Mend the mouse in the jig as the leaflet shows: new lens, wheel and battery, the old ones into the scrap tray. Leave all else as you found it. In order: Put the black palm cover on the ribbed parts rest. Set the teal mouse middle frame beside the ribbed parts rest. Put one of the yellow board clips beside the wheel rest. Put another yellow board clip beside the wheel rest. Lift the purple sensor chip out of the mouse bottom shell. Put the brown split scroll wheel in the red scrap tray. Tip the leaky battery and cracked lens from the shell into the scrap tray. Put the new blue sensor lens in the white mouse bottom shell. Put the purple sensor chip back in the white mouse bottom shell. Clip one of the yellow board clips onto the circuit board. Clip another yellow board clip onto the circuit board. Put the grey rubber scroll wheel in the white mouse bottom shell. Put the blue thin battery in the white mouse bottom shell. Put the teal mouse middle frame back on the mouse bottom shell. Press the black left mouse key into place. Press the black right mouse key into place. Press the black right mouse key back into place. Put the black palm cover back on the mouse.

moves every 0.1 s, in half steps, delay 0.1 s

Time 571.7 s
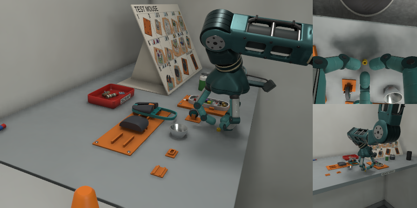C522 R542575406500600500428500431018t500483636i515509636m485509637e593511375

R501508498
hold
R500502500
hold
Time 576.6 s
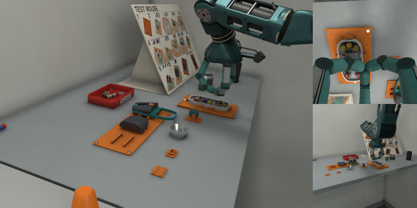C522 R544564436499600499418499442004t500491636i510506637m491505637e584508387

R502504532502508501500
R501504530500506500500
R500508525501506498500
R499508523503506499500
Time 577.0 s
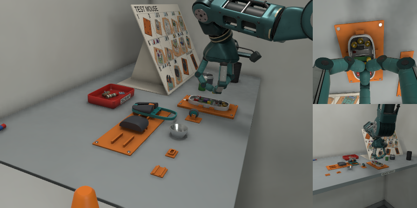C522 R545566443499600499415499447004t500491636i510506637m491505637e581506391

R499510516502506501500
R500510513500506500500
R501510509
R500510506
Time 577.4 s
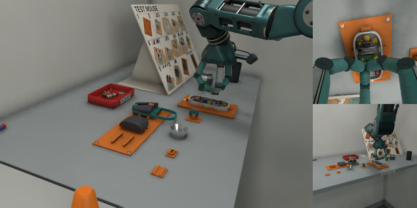C522 R544568446500600500413500450004t500491636i510506637m491505637e579505394

hold
R499502502
hold
hold
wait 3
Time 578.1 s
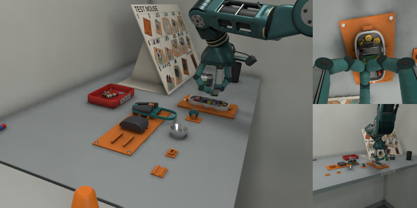C522 R544569447500600500413500450004t500491636i510506637m491505637e579504395

R502504501
R504508501
R504510501
R502510501t500502499m506497495
R500508500
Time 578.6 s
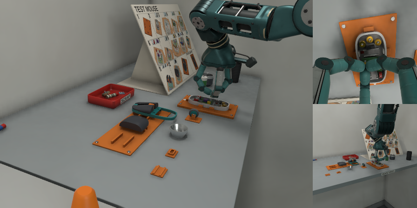C522 R545570447500600500413500450004t500491636i510506637m491505637e579504395

R499506502
hold
hold
hold
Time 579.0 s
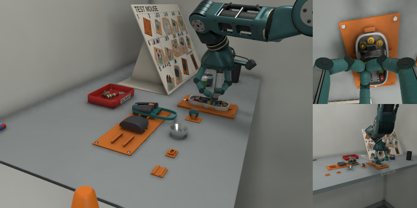C522 R545572448500600500413500450004t500491637i510506637m491505637e579504396

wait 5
R499500497
hold
R498502499
hold
R499502502
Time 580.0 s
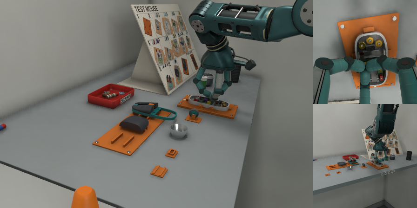C522 R545572447500600500413500450004t500491637i510506637m491505637e579504395

hold
R500502500
hold
hold
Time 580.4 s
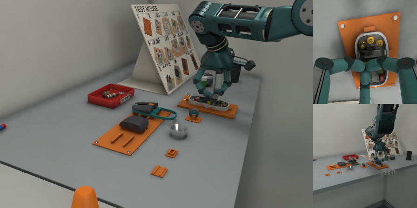C522 R545572448500600500413500450004t500491637i510506637m491505637e578504396

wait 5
R500502500
hold
R500504500
hold
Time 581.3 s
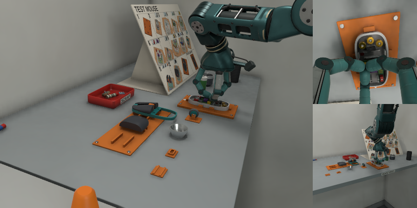C522 R545573447500600500413500450004t500491637i510506637m491505637e578504396

R502502501
R502504501
hold
R500504500
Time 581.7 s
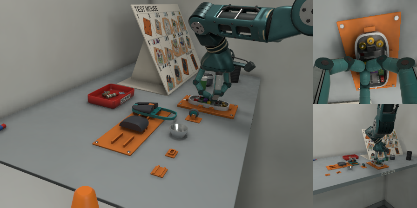C522 R545573448500600500413500450004t500491637i510506637m491505637e578504396

R501504498
R501506498
hold
R501508498
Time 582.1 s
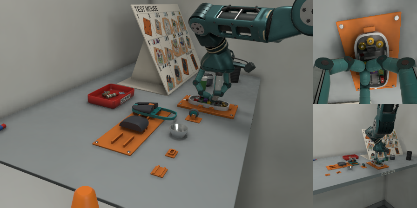C522 R545574447500600500413500450004t500491637i510506636m491505637e578504396

hold
hold
Ri496497498
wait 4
R501504498
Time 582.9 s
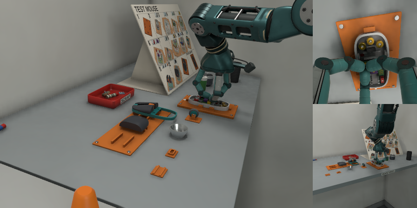C522 R545574447500600500413500450004t500491636i510506636m491505636e578504396

hold
R503502499
R503500499
R501498498
R501496498
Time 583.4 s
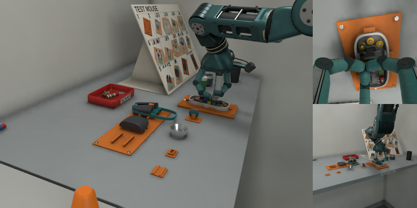C522 R545574447500600500413500450004t500491637i510506637m491505636e578504396

hold
hold
R500500500
hold
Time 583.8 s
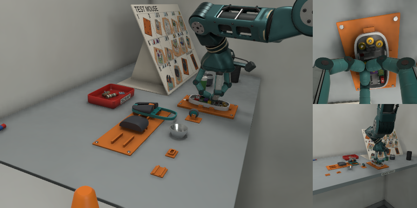C522 R545573447500600500413500450004t500491637i510506637m491505636e579504395

hold
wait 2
R500498500
R500496500
hold
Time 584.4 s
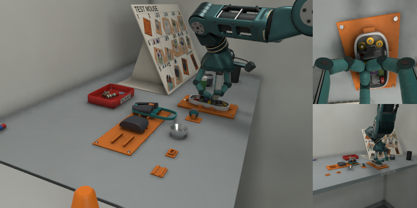C522 R545573447500600500413500450004t500491637i510506637m491505636e578504395

hold
Rt500503498i496497496m505497496
hold
hold
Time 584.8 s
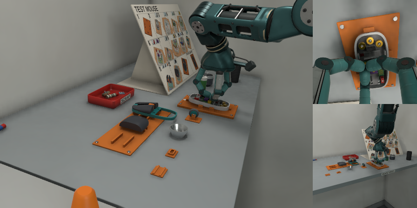C522 R545573447500600500413500450004t500491637i510506637m491505636e578504395

hold
hold
R500500500
R500502500
R500504500
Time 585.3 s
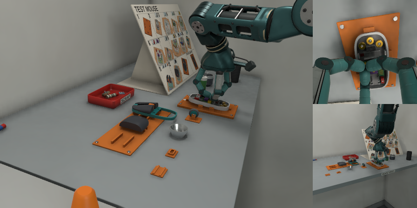C522 R545573447500600500413500450004t500491637i510506637m491505636e578504395

hold
hold
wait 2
Rt500501499i498498498m502498498
Rt500500499i499500500m501500500
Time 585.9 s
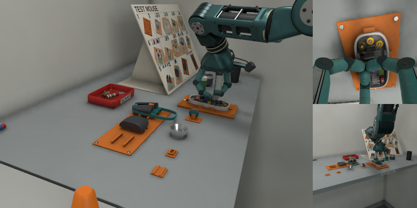C522 R545573447500600500413500450004t500491637i510506637m491505636e578504396

Rt500499500i501501500m499501500
Rt500498500i502501500m498501500
Rt500497501i503502500m497502500
Rt500493500i505503500m495503500
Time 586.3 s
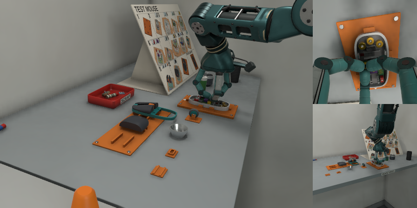C522 R545573447500600500413500450006t500490636i510506637m490506636e578504396

Ri503502500m496502500
hold
Rt500499500
hold
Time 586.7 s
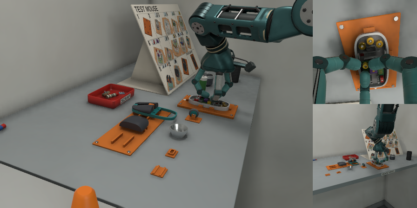C522 R545573447500600500413500450017t500483637i514508637m485508637e578504396

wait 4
R502498501t500499500i502501500m499501500
R503492499
R501488498
R499484497
R497484497
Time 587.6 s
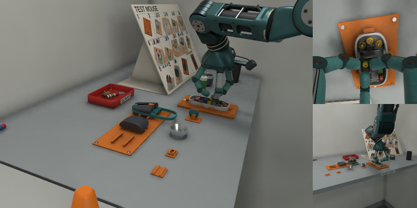C522 R545571447500600500413500450019t500482637i516509637m484509637e579504395

R497484495500498500500
R496484492500488500500
R495486490501478498500
R492486485501474498500
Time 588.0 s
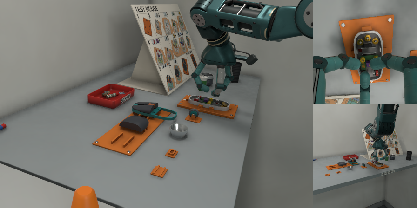C522 R544568446500600500416500445020t500482637i516509637m484509637e580505394

R487486481503472499500
R488488479503470499500
R487490477503468499500
R485492474501470498500
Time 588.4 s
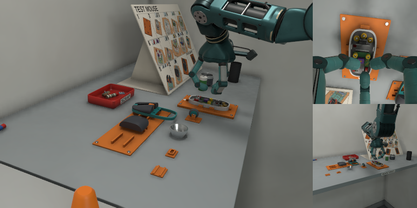C522 R542565442501600502430502428020t500482637i516509637m484509637e582507389

R486492472501470498500
R485492474503470499500
R486494472503470499500
R484496472503470499500
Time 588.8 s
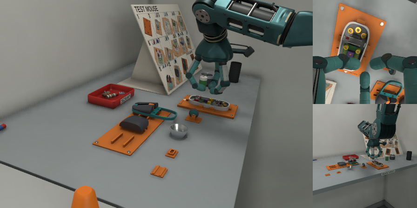C522 R539563436502600503449504414020t500482637i516509637m484509637e584509385

R484498472501470498500
R484500473501470498500
R485502474501470498500
R487502475503470499500
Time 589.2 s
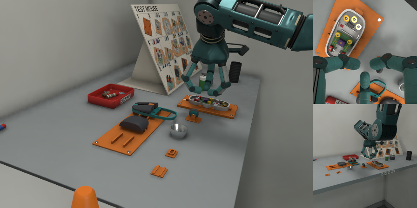C522 R535563430503600505470506405020t500482637i516509637m484509637e587510381

R487502477503470499500
R487504477501470498500
R488504479500470500500
R489506482502470501500
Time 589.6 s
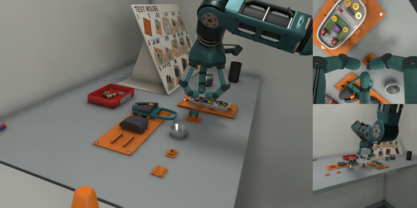C522 R532564425503600507493507401020t500482637i516509637m484509637e590511378

R491508482503470499500
R491508484501470498500
R494508487501470498500
R496508488503470499500
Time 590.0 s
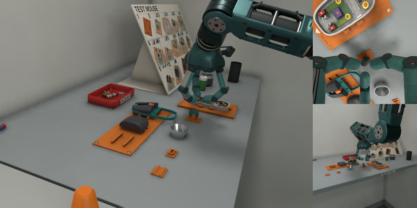C522 R530565421502600509516508402020t500482637i516509637m484509637e593511376

R495508490503474499500
R496510492500486500500
R497510497
R498508499
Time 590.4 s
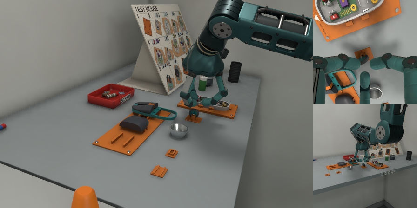C522 R529567419502599510530509405020t500482637i516509637m484509637e596512375

R500502500500500500500
hold
hold
R500500500
hold
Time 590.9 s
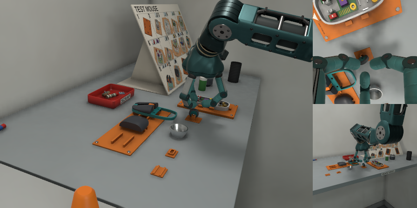C522 R529568419502599510530509405020t500482637i516509637m484509637e596512375

hold
R499508502
R499516502
R499516502
R499512502
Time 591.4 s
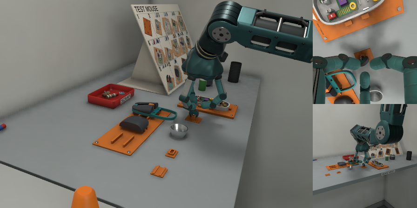C522 R529570419502599510530509405020t500482637i516509637m484509637e596512375

R499510502
hold
hold
hold
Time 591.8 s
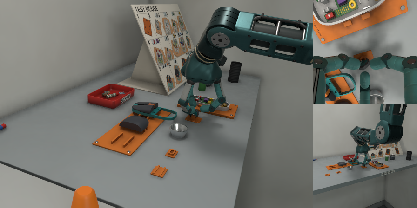C522 R529572420502599510530509405020t500482637i516509637m484509637e595512375

R501502498
hold
R500500500
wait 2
Rt500505500i495497500m504497500
hold
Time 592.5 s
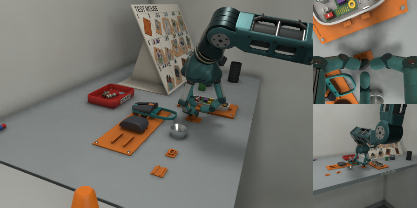C522 R529572420502599510530509405020t500482637i516509637m484509637e596512375

Rt500505500m505497500
Rt500504500i495497500m505497500
Rt500504500i495497500m505497500
Rt500499500i495497500m501500500
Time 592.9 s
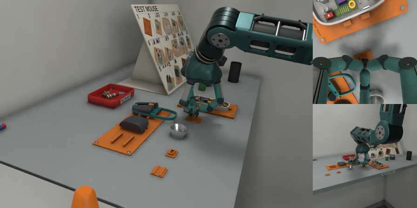C522 R529572420502599510530509405008t500488637i511506637m489506637e596512375

Rt500501499i499499499m503498498
Rt500503497i497498497m506497495
Rt500504497i497498496
Ri498499498
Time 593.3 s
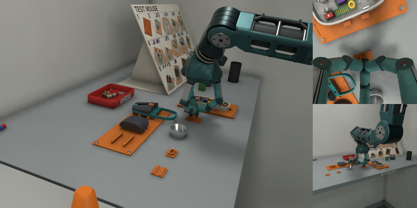C522 R529572420502599510530509405005t500488637i508504636m489506638e596512375

hold
hold
Rt500504498
hold
